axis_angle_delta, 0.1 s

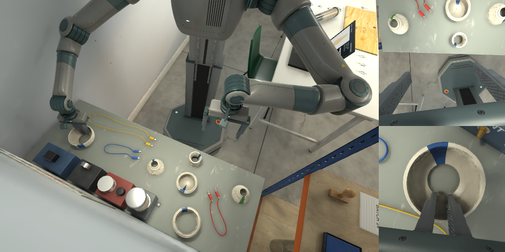R 528 -549 37, 4 0 -100, 17 -99 0, 20. L 493 169 337, 0 0 -100, 0 -100 0, 128. Base. Camera 890 110 1034, -48 -9 -87, -24 97 4

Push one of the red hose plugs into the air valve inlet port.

right position: -1.6 -0.4 0.0; rotation: 0.21 0.98 -0.06 0.1; gripper: 2.0
left position: 0.0 0.0 0.0
base: 0.0 0.0 0.0
